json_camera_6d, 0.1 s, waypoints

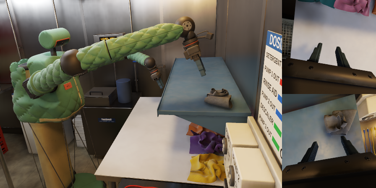R 273 -100 1017, 42 89 17, -25 29 -93, 68. L 166 -64 1821, 47 86 18, -29 35 -89, 40. Base. Camera 1646, -8 -94 -34
{"right": {"position": [0.273, -0.100, 1.017], "rotation": [0.875, -0.345, -0.340, -0.246, 0.288, -0.926], "gripper": 0.068}, "left": {"position": [0.166, -0.064, 1.821], "rotation": [0.834, -0.371, -0.409, -0.285, 0.346, -0.894], "gripper": 0.040}, "base": [0.000, 0.000, 0.000]}

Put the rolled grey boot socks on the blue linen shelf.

{"right": {"position": [0.310, -0.055, 1.015], "rotation": [0.870, -0.346, -0.350, -0.247, 0.308, -0.919], "gripper": 0.072}, "left": {"position": [0.166, -0.064, 1.820], "rotation": [0.833, -0.371, -0.410, -0.285, 0.346, -0.894], "gripper": 0.040}, "base": [0.000, 0.000, 0.000]}
